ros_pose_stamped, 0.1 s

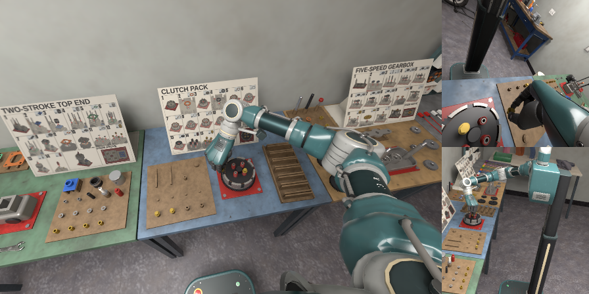R 471 -86 931, 1 0 -100, -69 73 -1, 1, tips 15 35 125, 16 57 127, 7 44 65, -10 41 59, -21 41 53. Base. Head -11 53. Camera 127 -18 1528, 59 -11 -80, -19 -98 0
pose: {position: {x: 0.4711, y: -0.0856, z: 0.9309}, orientation: {x: -0.371, y: 0.929, z: -0.002, w: 0.007}}
gripper: {position: 0.0007}
thumb: {thumb_x: 0.0147, thumb_y: 0.0347, thumb_z: 0.1249}
index: {index_x: 0.0162, index_y: 0.0568, index_z: 0.1267}
middle: {middle_x: 0.0065, middle_y: 0.0440, middle_z: 0.0652}
ring: {ring_x: -0.0098, ring_y: 0.0411, ring_z: 0.0588}
little: {little_x: -0.0214, little_y: 0.0411, little_z: 0.0531}
base: {forward: 0.0000, left: 0.0000, turn_left: 0.000}
head: {pan: -0.192, tilt: 0.924}

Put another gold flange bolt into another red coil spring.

pose: {position: {x: 0.4933, y: -0.1254, z: 0.9352}, orientation: {x: -0.466, y: 0.885, z: -0.004, w: 0.005}}
gripper: {position: 0.0000}
thumb: {thumb_x: 0.0157, thumb_y: 0.0447, thumb_z: 0.1221}
index: {index_x: 0.0171, index_y: 0.0467, index_z: 0.1233}
middle: {middle_x: 0.0065, middle_y: 0.0440, middle_z: 0.0650}
ring: {ring_x: -0.0099, ring_y: 0.0412, ring_z: 0.0587}
little: {little_x: -0.0209, little_y: 0.0411, little_z: 0.0529}
